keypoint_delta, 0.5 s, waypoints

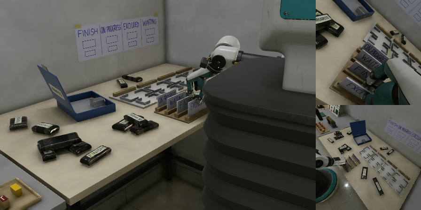R 127 409 1076, 0 100 0, -75 0 66, 0, tips 15 38 124, 23 51 125, 6 51 125, -9 41 57, -21 41 52. Base. Camera 476, -1 37 93, 100 3 0

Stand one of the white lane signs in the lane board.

R501442501499500499499500499t502519492i497490496m499491495r499503498l500500500
